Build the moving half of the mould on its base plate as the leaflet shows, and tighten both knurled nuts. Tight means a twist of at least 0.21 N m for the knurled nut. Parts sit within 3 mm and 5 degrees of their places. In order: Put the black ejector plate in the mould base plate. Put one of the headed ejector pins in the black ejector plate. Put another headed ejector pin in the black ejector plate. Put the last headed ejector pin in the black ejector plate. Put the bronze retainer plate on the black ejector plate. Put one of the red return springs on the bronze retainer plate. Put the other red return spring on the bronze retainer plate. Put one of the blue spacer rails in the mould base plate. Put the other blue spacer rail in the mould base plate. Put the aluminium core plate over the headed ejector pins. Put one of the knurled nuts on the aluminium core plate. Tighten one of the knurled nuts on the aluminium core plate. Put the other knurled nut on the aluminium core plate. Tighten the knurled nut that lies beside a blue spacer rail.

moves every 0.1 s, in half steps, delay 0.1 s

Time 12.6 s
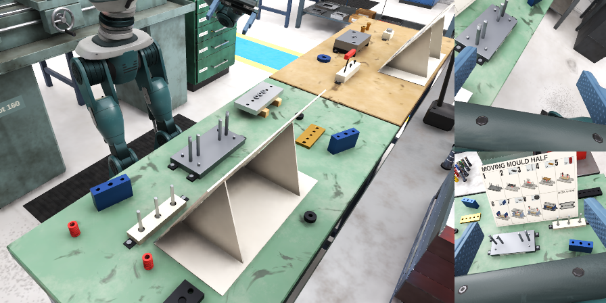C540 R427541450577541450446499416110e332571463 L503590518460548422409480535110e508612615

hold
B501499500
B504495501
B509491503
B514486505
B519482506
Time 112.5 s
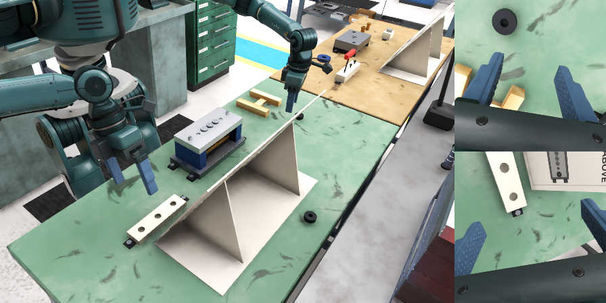C540 R462627379528594480575466443104e379570357 L562646495500600500472500404056e520583557

L544516531500480500500
L527510520
hold
L502500500500500498500
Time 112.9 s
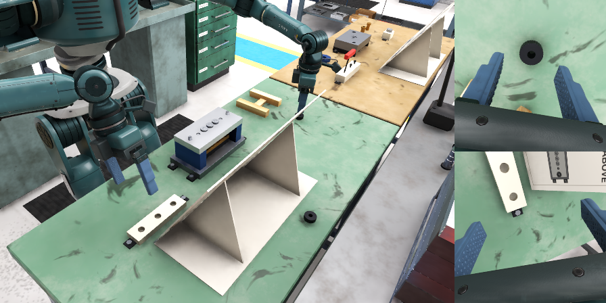C540 R462627379528594480575466443104e379570357 L569649499499600500481500402056e520583556

hold
hold
L500516500
L500532500
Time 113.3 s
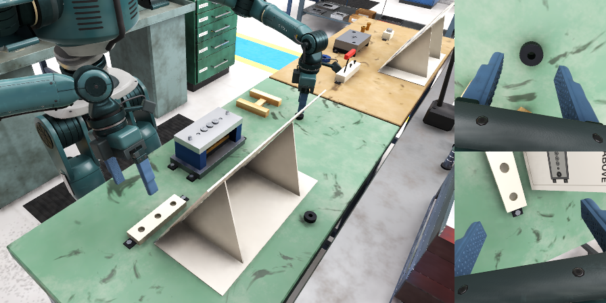C540 R462627379528594480575466443104e379570357 L569650499500600500481500402056e520584556

L498542500
L498544500
L500536500
L500524500
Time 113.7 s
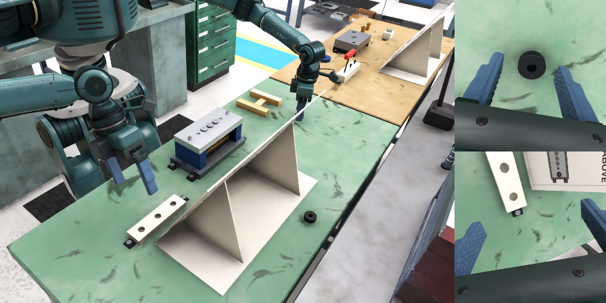C540 R462627379528594480575466443104e379570357 L569658499500600500481500402056e520587554

L500512500
hold
hold
L500500500500500500460
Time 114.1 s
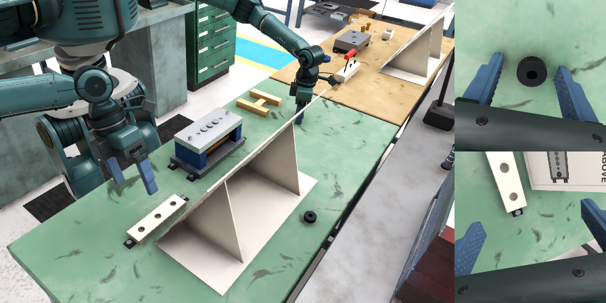C540 R462627379528594480575466443104e379570357 L569660499500600500481500402056e520587554

hold
hold
hold
hold
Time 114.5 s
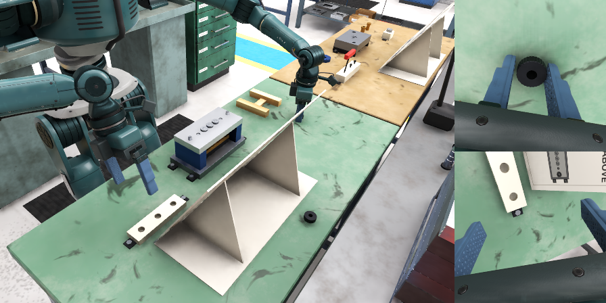C540 R462627379528594480575466443104e379570357 L569660499500600500481500402028e520587554

hold
L500496500
L498478498
L493458495
L481446489
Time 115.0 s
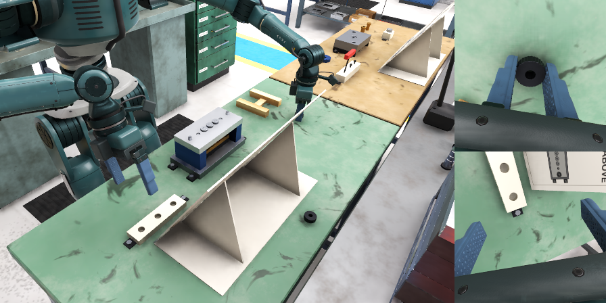C540 R462627379528594480575466443104e379570357 L568657499500600500481500402028e520586555

L466444481
L448448470500498500500
L436458465
L440472467500498502500
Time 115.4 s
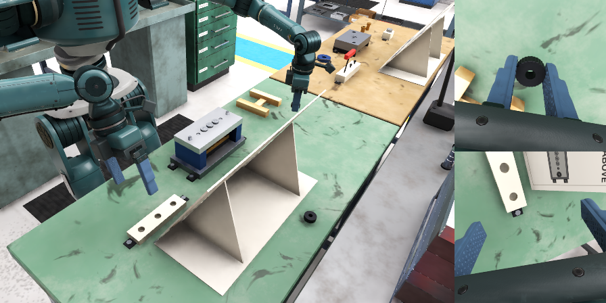C540 R462627379528594480575466443104e379570357 L559645494501600500482500402028e520583558

L455482475
L476492486
hold
hold
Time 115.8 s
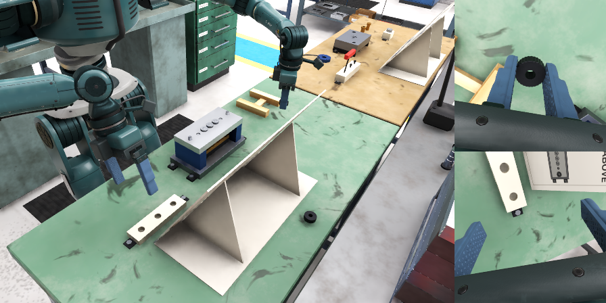C540 R462627379528594480575466443104e379570357 L551642490500600500483500402028e520583558

L500500500
L496498497
L479492489
L461486478500498500500
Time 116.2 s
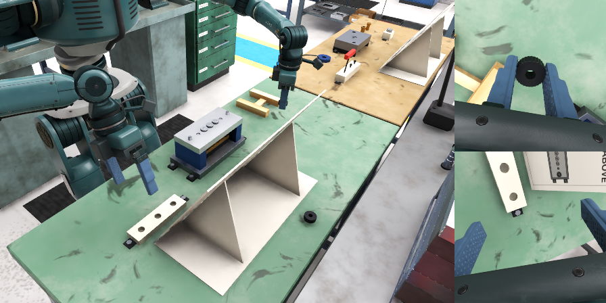C540 R462627379528594480575466443104e379570357 L550641489500600500483500402028e520583558

L436478465500496500500
L420472454
L412468449500498500500e512502473
L410468449500496502500
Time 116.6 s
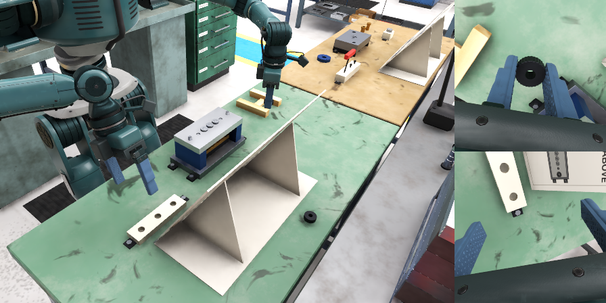C540 R462627379528594480575466443104e379570357 L534636480501600500485500401028e521584555

L408466448500496502500
L410468449
L416474454500498500500
L427484459
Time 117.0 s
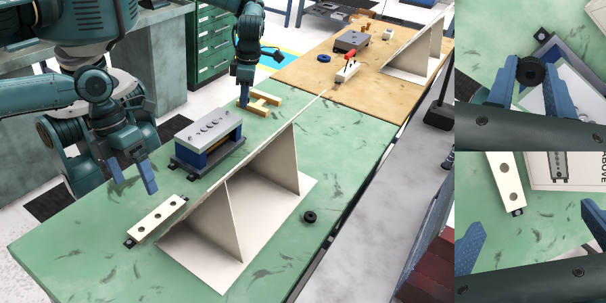C540 R462627379528594480575466443104e380570357 L515629470501600500487500401028e523587544

L449500473
L472516484
L489516494
hold
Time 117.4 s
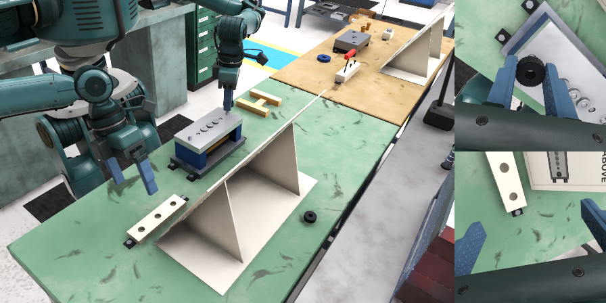C540 R462627379528594480575466443104e380570357 L507631466500600500487500401028e523590538

hold
hold
L500504500
L502508498
L502510498
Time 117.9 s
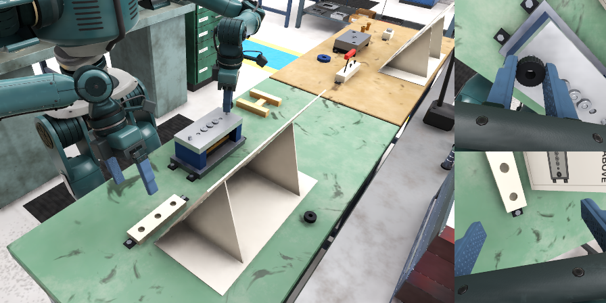C540 R462627379528594480575466443104e379570357 L508632466500600500487500401028e523590538

L500510500
L500510500
L500510500
hold
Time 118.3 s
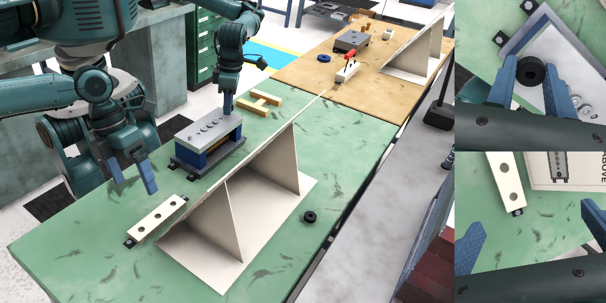C540 R462627379528594480575466443104e379570357 L508634465500600499487500401027e523591539

L500502502
hold
hold
L500500500502546500500
L500500500502592500500
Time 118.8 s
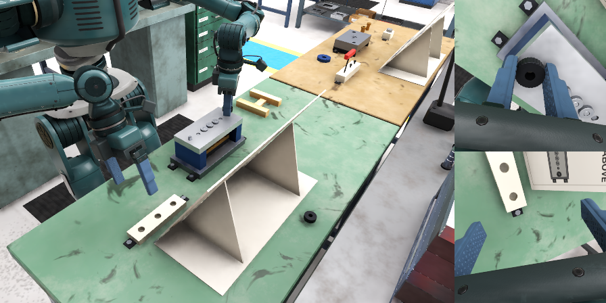C540 R462627379528594480575466443104e379570357 L508634465500600500475500403028e523590539

L500500500500610500500
L500500500500614500500
L500500500502614500500
L500500500502612500500
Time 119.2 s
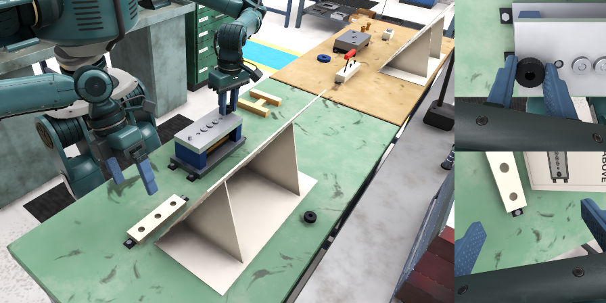C540 R462627379528594480575466443104e379570357 L507634465500600500411500454028e524587539

L500500500500612500500
L500500500500614500500
L500500500500614500500
L500500500500612500500
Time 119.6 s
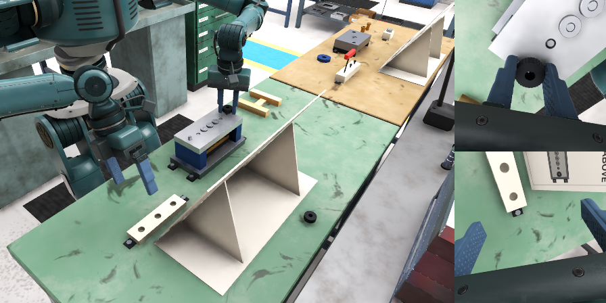C540 R462627379528594480575466443104e379570357 L507634465500600500407500536028e526584538

L500500502500612500500
L500500502500614500500
L500500502500614498500
L500500502500612500500
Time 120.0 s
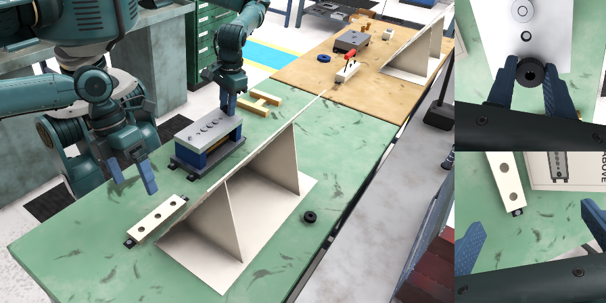C540 R462627379528594480575466443104e379570357 L507634466500600500464500593028e527581538

L500500502500612500500e506480501
L500500502500614500500
L500500502500614500500
L500500502500612500500
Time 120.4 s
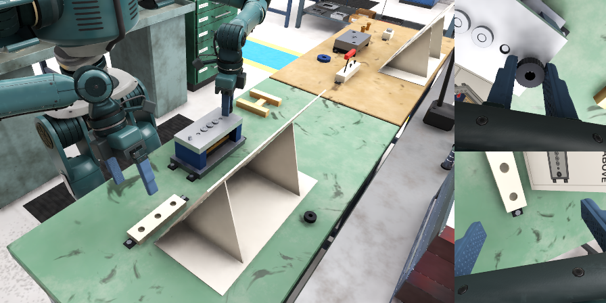C540 R462627379528594480575466443104e380570357 L507634466500600500546500589028e528577538

L500500502500614500500
L502500502500614500500
L502500502500612500500
L502498500500604500500
